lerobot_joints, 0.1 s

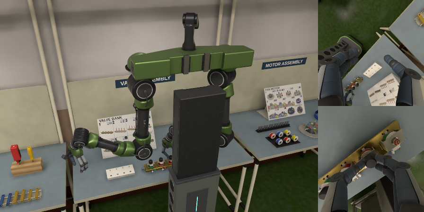R joints -35 -14 96 15 -56 150, 325 -31 897, -9 -15 -98, -49 -85 18, 21, tips 0 -21 145, 12 17 147, -12 16 146. L joints 93 -4 127 33 -97 134, 123 582 1137, 0 0 -100, 82 57 0, 60, tips 0 39 145, 12 -38 146, -12 -38 147. Torso joints 843. Base. Camera -1059 483 2111, 84 -26 -48, -30 -95 0
{"right_j1.pos": -35.4, "right_j2.pos": -13.9, "right_j3.pos": 96.3, "right_j4.pos": 14.7, "right_j5.pos": -55.6, "right_j6.pos": 149.7, "right_grip.pos": 17, "right_thumb_x.pos": 0.0, "right_thumb_y.pos": -21.4, "right_thumb_z.pos": 145.3, "right_index_x.pos": 11.5, "right_index_y.pos": 17.4, "right_index_z.pos": 146.7, "right_middle_x.pos": -11.5, "right_middle_y.pos": 16.2, "right_middle_z.pos": 146.2, "left_j1.pos": 92.9, "left_j2.pos": -4.1, "left_j3.pos": 126.8, "left_j4.pos": 33.3, "left_j5.pos": -97.2, "left_j6.pos": 133.7, "left_grip.pos": 48, "left_thumb_x.pos": 0.0, "left_thumb_y.pos": 39.4, "left_thumb_z.pos": 145.3, "left_index_x.pos": 11.5, "left_index_y.pos": -37.7, "left_index_z.pos": 146.2, "left_middle_x.pos": -11.5, "left_middle_y.pos": -37.6, "left_middle_z.pos": 146.5, "t1.pos": 843.3, "forward.pos": 0.0, "left.pos": 0.0, "turn_left.pos": 0.0}

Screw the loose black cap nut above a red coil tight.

{"right_j1.pos": -32.8, "right_j2.pos": -12.3, "right_j3.pos": 95.3, "right_j4.pos": 27.5, "right_j5.pos": -69.3, "right_j6.pos": 113.3, "right_grip.pos": 21, "right_thumb_x.pos": 0.0, "right_thumb_y.pos": -24.4, "right_thumb_z.pos": 145.3, "right_index_x.pos": 11.5, "right_index_y.pos": 20.4, "right_index_z.pos": 146.7, "right_middle_x.pos": -11.5, "right_middle_y.pos": 20.2, "right_middle_z.pos": 146.2, "left_j1.pos": 92.8, "left_j2.pos": -4.1, "left_j3.pos": 126.7, "left_j4.pos": 33.2, "left_j5.pos": -97.2, "left_j6.pos": 133.7, "left_grip.pos": 48, "left_thumb_x.pos": 0.0, "left_thumb_y.pos": 39.5, "left_thumb_z.pos": 145.2, "left_index_x.pos": 11.5, "left_index_y.pos": -37.1, "left_index_z.pos": 146.2, "left_middle_x.pos": -11.5, "left_middle_y.pos": -37.9, "left_middle_z.pos": 146.6, "t1.pos": 843.3, "forward.pos": 0.1, "left.pos": -0.1, "turn_left.pos": 0.0}
